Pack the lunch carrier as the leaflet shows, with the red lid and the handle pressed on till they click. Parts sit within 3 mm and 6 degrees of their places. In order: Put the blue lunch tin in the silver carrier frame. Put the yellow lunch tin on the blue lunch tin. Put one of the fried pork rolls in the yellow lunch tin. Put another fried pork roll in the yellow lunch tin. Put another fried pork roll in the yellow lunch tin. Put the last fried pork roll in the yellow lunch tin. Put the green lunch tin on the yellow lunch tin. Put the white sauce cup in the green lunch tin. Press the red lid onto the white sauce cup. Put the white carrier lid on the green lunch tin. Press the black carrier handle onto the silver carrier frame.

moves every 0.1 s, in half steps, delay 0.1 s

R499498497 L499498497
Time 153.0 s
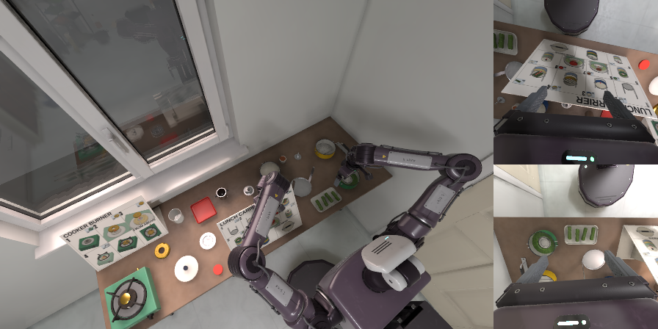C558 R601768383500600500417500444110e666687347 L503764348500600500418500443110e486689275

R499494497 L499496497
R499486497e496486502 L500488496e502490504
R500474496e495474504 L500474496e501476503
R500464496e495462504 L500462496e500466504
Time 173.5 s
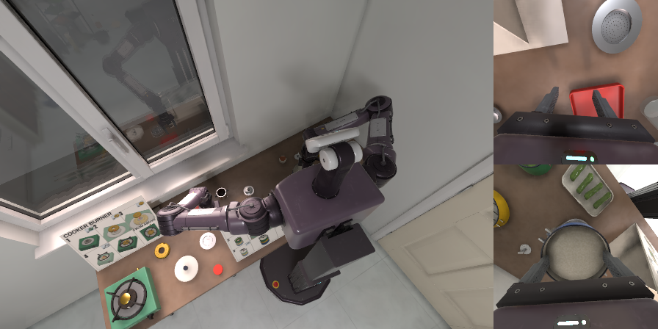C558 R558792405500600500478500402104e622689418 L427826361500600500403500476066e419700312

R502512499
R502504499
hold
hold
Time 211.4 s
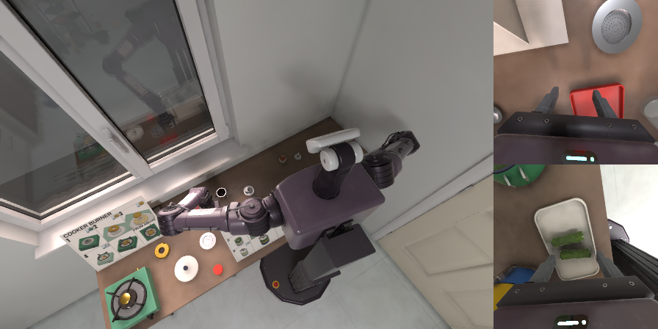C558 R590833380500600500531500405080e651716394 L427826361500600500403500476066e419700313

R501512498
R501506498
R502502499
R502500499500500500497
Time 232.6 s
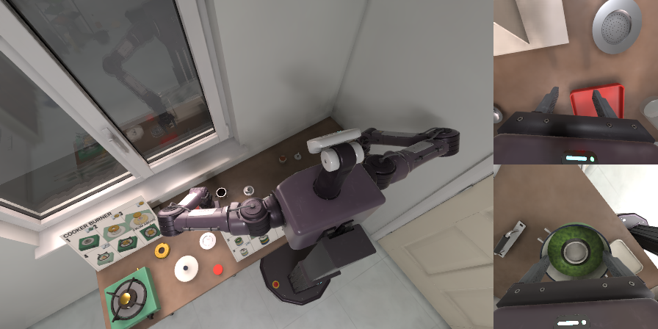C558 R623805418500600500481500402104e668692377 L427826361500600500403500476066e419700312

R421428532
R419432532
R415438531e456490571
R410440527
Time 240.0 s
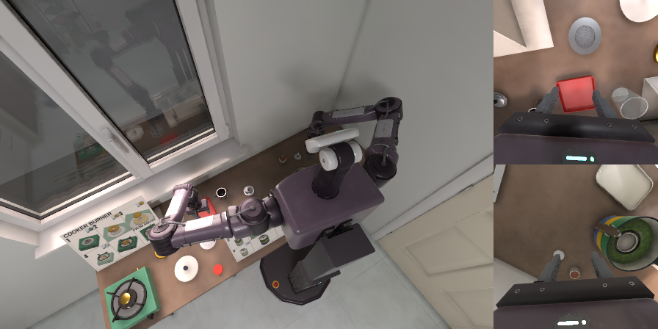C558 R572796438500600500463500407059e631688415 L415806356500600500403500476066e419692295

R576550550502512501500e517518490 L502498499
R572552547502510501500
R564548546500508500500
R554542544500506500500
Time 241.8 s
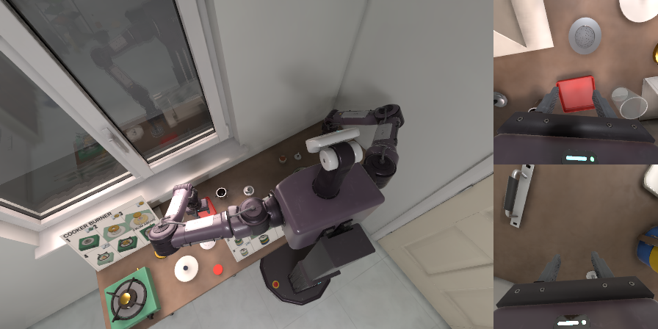C558 R595814457500600500452500412059e634696413 L415806355500600500403500476066e419692295

B496496528
B493494542
B491492553
B489490562
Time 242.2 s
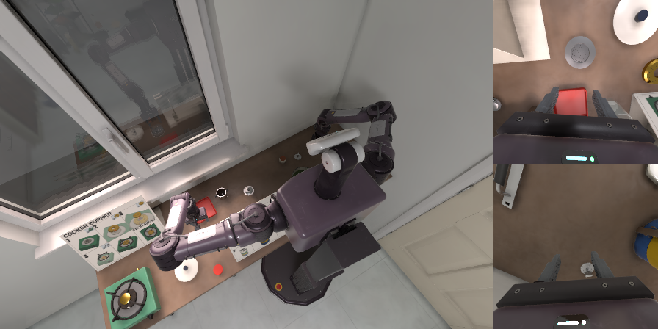C558 R583814459500600500461500408059e628696418 L414806341500600500406500466066e423692284

B489489568
B489488571
B489488571
L502500501 B489489568
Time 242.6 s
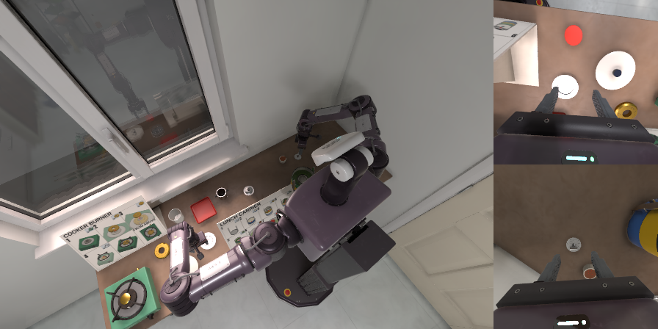C558 R558813459500600500481500402059e611696429 L417806308500600500415500447066e438692256

B490491561
B491492551
B493494540
B496496527
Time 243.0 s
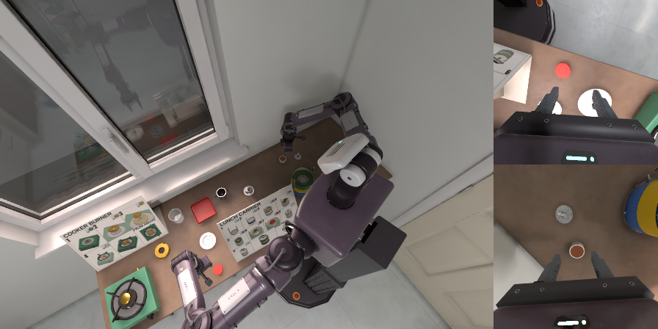C558 R538813456500600500499500400059e593696435 L425806282500600500425500433066e456692233

B498498512
hold
L501498501
hold
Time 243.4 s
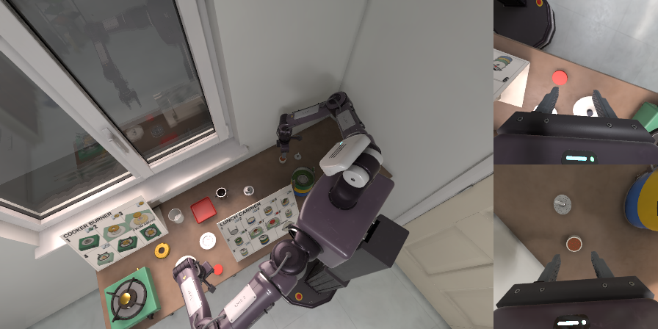C558 R534814455500600500502500400059e588696436 L427806277500600500428500431066e462692227

hold
R503508497
R503522500500502500500
R501534501500504500500
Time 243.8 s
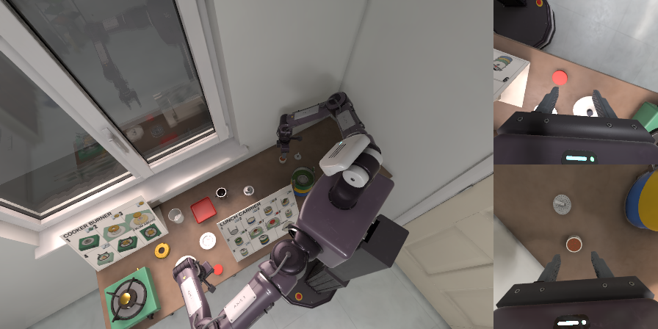C558 R534815455500600500502500400059e589697436 L428806277500600500428500431066e462692227

R500538500500504500500
R500532500500504500500
R503522500
R503510500501502501500
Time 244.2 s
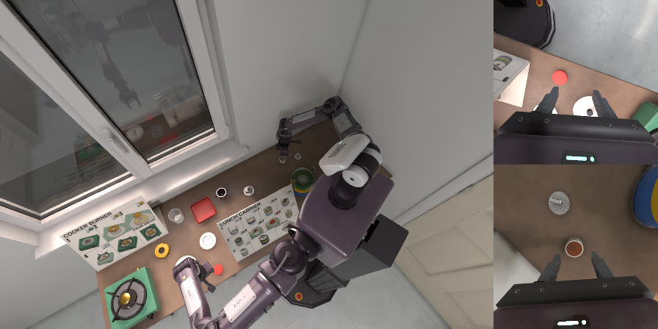C558 R533823455500600500499500400059e585701435 L427806277500600500428500431066e461692227

hold
hold
hold
R501512501
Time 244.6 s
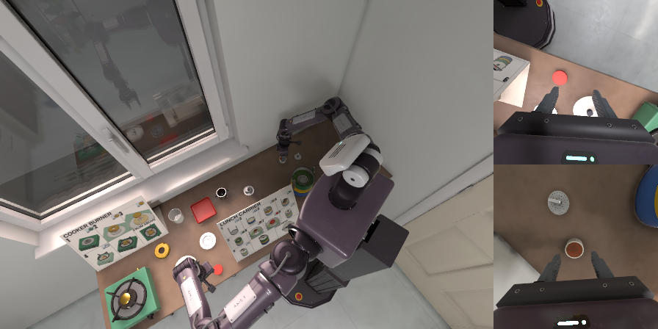C558 R534824455500600500498500400059e585702435 L428806277500600500428500431066e462692227

R503526503
R506538503
R503540503
R503534500
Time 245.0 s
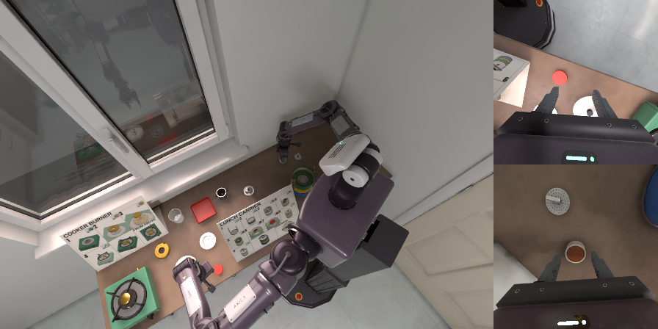C558 R534830456500600500498500400059e583706434 L427806277500600500428500431066e462692227

R501524499500500500496
R503514500
hold
hold
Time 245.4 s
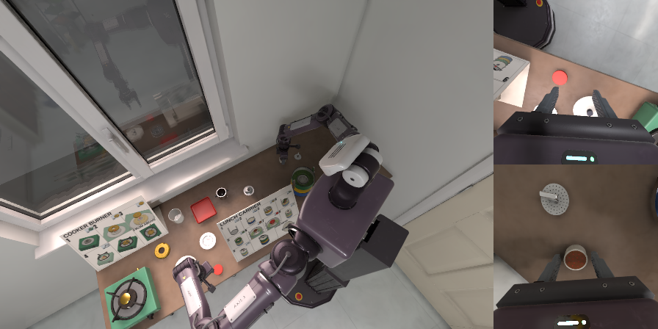C558 R534835456500600500498500400059e580710432 L427806277500600500428500431066e462692227

R503500500500500500496
hold
R501498499500500500496
hold
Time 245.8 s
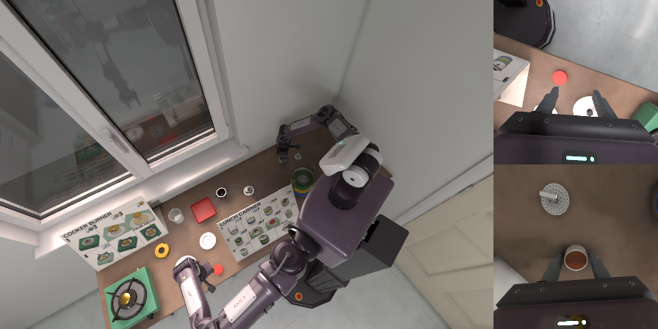C558 R534835456500600500498500400048e580710432 L427806277500600500428500431066e462692227

R503498500500500500496
hold
R503500500500500500496
hold
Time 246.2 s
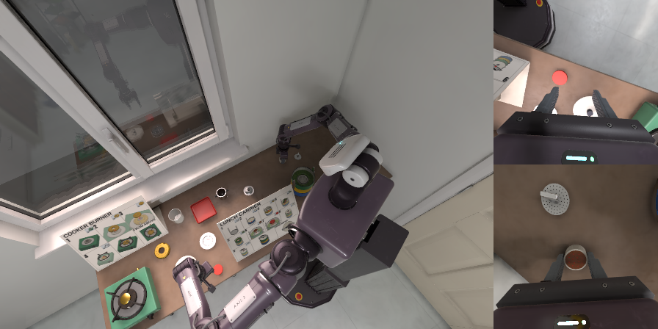C558 R534835456500600500498500400043e580710432 L427806277500600500428500431066e462692227

R501500499500500503496
hold
R501500499500500500500
hold
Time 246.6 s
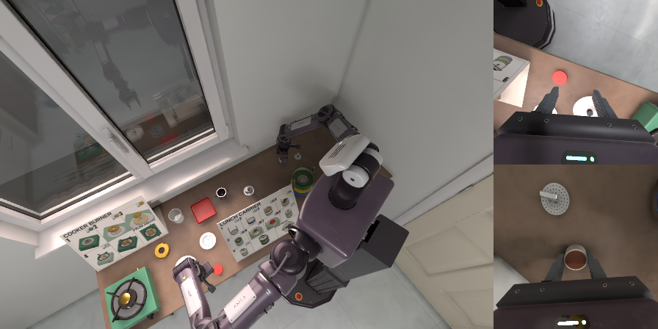C558 R534835456500600500498500400043e580710433 L427806277500600500428500431066e461692227

hold
R503482500
R504460499e510470510
R504436496
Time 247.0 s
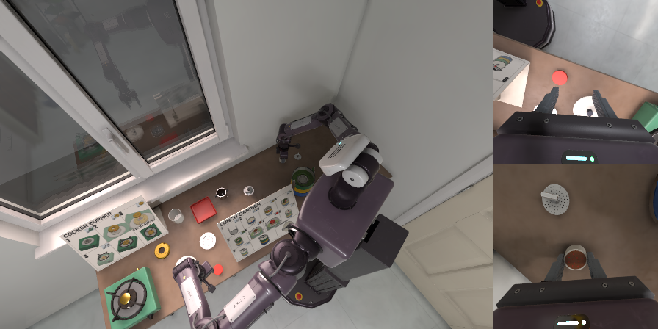C558 R534832456500600500498500400043e581709433 L427806277500600500428500431066e461692227

R507418487
R513408476
R518406462
R524410451e554450503
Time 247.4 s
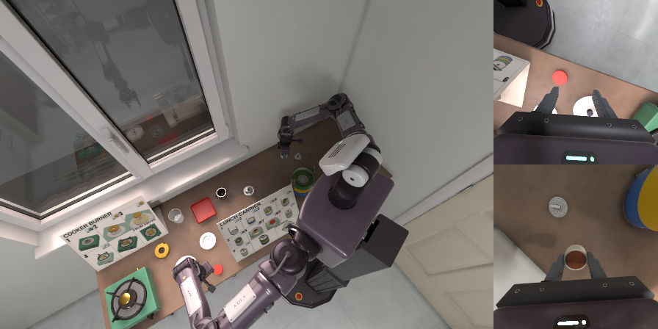C558 R536814452500600501498501400043e590698436 L427806277500600500428500431066e461692227

R528416443
R533424436
R534432429
R538440422
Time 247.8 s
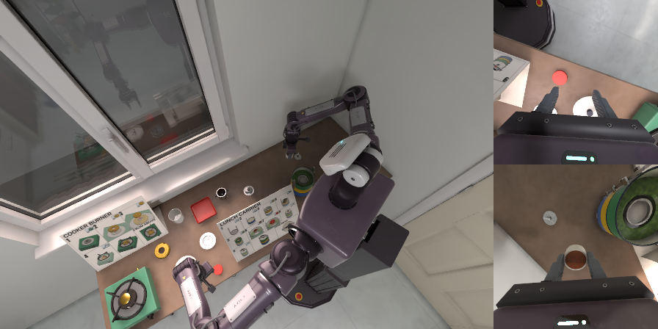C558 R542796439499600501498501400043e604689436 L427806277500600500428500431066e461692228

R544452417
R545470412
R545488410
R543506415
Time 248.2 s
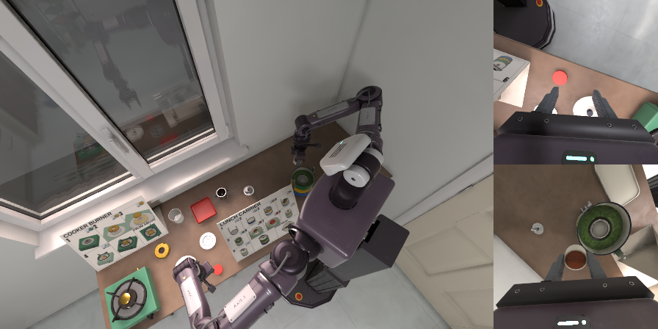C558 R551787421500600501498501400043e616688433 L428806277500600500428500431066e461692228

R535520428
R524524448e493502504
R514520466e490502504
R506510483
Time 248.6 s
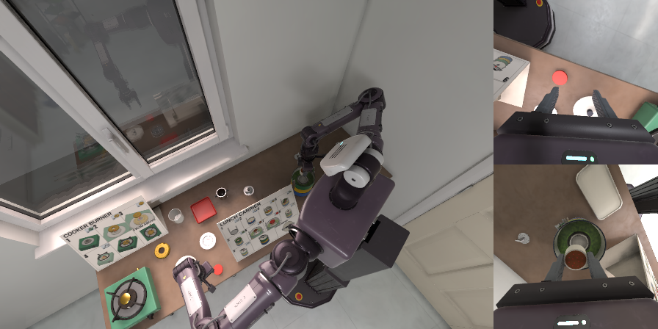C558 R557792407500600500498500400043e619689432 L428806277500600500428500431066e461692228

hold
hold
hold
R504516499
R504532499e492516503
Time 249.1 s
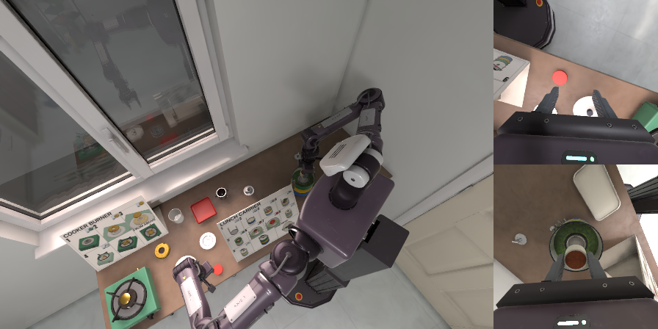C558 R558792405500600500498500400043e618690432 L427806277500600500428500431066e461692227

R503540500e490524501
R501542499e483516506
R501542499e480514506
R501538501e483512506
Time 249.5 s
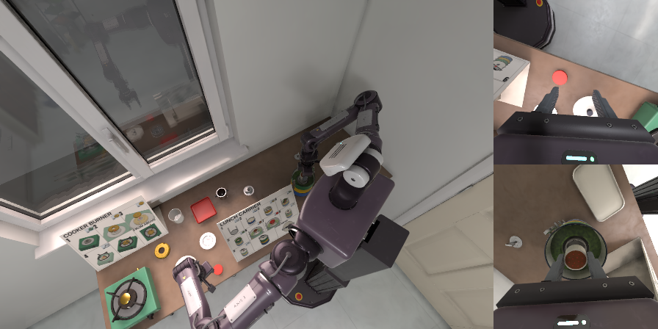C558 R558801405500600500498500400043e616693433 L427806277500600500428500431066e461692228

R503530500e484508504
R503522500500500500514e492510503
R503512497500500500511e493508501
R503504500
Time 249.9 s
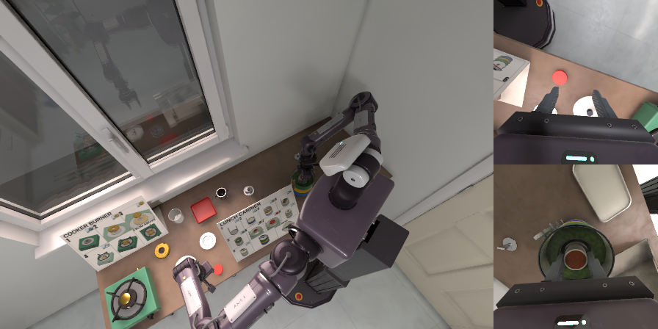C558 R558808405500600500498500400043e613696433 L427806277500600500428500431066e461692227

R501500501
hold
hold
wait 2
R504482499 L507512507
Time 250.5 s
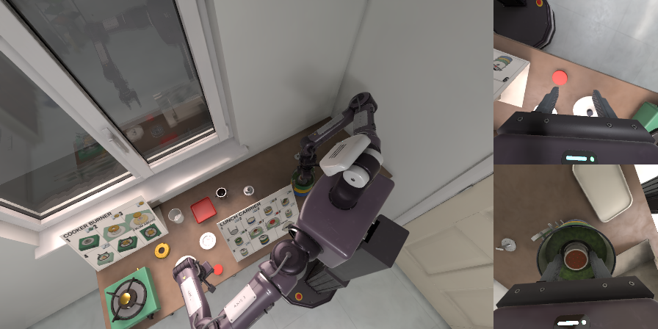C558 R558809405500600500498500400054e613696433 L427806277500600500428500431066e461692227

R504462499 L513528516
R501448499 L520546525
R500444503 L525558534
R499454513500502500500 L527562535
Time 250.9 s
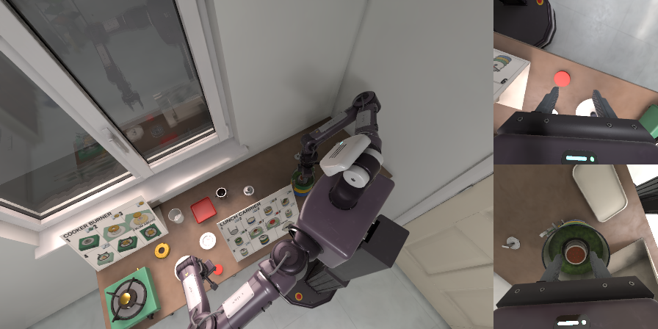C558 R558802405500600500498500400054e616694432 L430812280500600500428500431066e458694232

R496468527500506500496 L525558534
R491476548500510500500 L518544527
R486482574500516500500 L514528517
R483494590500522500500 L507512507
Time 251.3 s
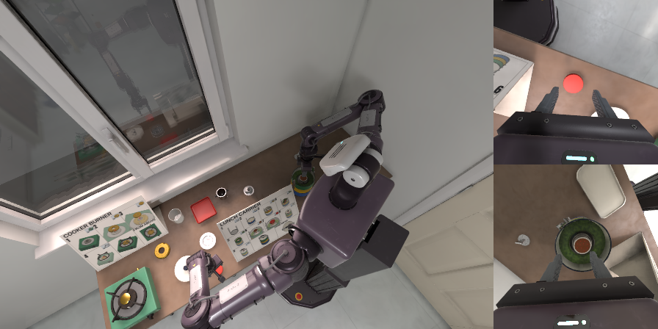C558 R556794412500600500494500400054e620691431 L434825288501600500428500431066e453700241

R481508600500524500496e480494508
R481526600500524500500e467498513
R481540598500526500496e456504515 L501500499
R481548592501524501500
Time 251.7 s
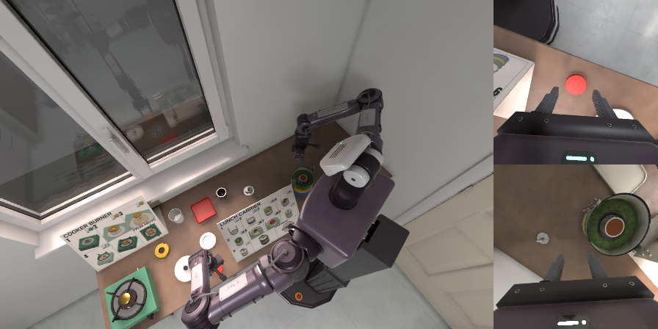C558 R552795433500600499476500403046e617690432 L435826289500600500428500431066e452701242

R480550590501522501496
R481554589501520501500
R480554588503518500500
R480548582501516499500
